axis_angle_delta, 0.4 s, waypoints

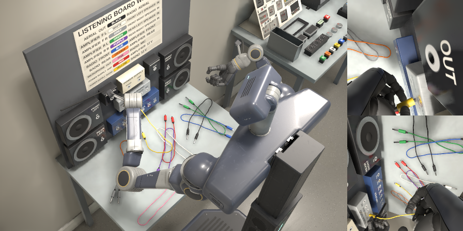R 449 -249 330, 53 85 0, 0 0 -100, 13, tips 17 27 106, 18 66 108, 6 44 74, -10 40 66, -21 39 60. L 625 25 224, 49 -75 -44, 1 -51 86, 1, tips 16 -36 105, 18 -58 108, 7 -45 63, -10 -43 56, -22 -42 51. Base. Camera -272 718 1571, 42 -45 -79, -71 -70 2

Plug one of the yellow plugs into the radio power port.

right position: 0.1 0.0 0.0; thumb: 0.0 0.0 0.0; index: 0.0 0.0 0.0; middle: 0.0 0.0 0.1; ring: 0.0 0.0 0.0; little: 0.0 0.0 0.0
left position: 0.7 0.1 0.3; rotation: 0.00 -0.98 0.18 0.6; thumb: 0.4 -1.6 -0.9; index: 0.4 1.7 -1.1; middle: 0.0 0.0 0.1; ring: 0.0 0.1 0.0; little: 0.1 0.1 0.1
base: 0.0 0.0 0.0
